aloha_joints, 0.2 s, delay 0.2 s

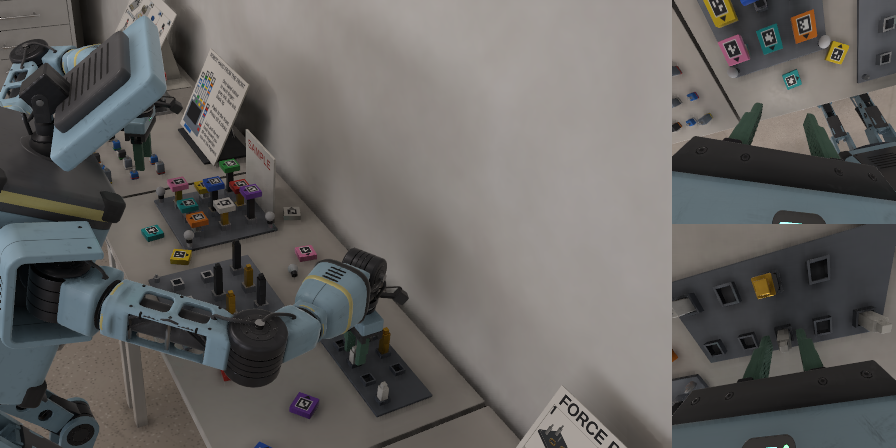R joints 104 46 -82 77 82 -87 31, 592 -340 38, 0 0 -100, -1 -100 0, 34. L joints 144 71 -100 132 -73 96 31, 361 304 208, 0 0 -100, -50 -86 0, 58. Torso joints 404. Base. Camera -59 -1319 1114, 43 72 -55, 88 -48 6
[2.514, 1.239, -1.737, 2.296, -1.267, 1.676, 0.535, 0.53, 1.821, 0.799, -1.423, 1.338, 1.424, -1.525, 0.541, 0.31, 0.404, 0.000, 0.000, 0.000]

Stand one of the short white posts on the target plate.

[2.514, 1.239, -1.737, 2.296, -1.267, 1.677, 0.535, 0.53, 1.820, 0.799, -1.423, 1.338, 1.424, -1.526, 0.541, 0.20, 0.404, 0.000, 0.000, 0.000]
